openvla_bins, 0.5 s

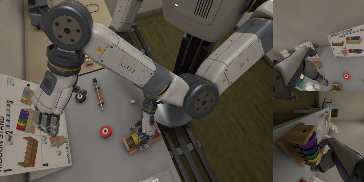R 0 212 734, -66 62 43, 44 78 -44, 73, tips 15 3 125, 24 90 125, 7 91 125, -10 40 64, -21 39 57. L -183 43 413, 4 47 88, 65 -68 34, 96, tips 15 12 123, 21 -106 124, 4 -106 125, -13 -107 122, -28 -104 102. Base. Camera 814, -4 -47 -88

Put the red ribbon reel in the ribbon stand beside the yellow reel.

105 115 115 149 185 126 192 128 128 128 128 128 128 128 128 128 128 128 128 128 128 129 128 128 128 128 128 128 255 128 128 128 128 128 128 128 128 128 128 128 128 128 128 128 128 128 128
